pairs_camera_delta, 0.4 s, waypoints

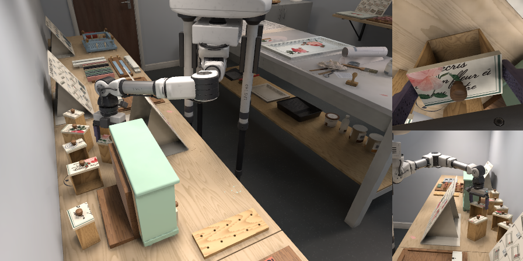R -333 45 1061, -4 91 41, 97 13 -20, 107. Base. Camera 718, 0 -83 -55

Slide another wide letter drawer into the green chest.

position x=+0 y=+2 z=+1 grip=-40 | base forward=+0 left=+0 turn_left=+0.0
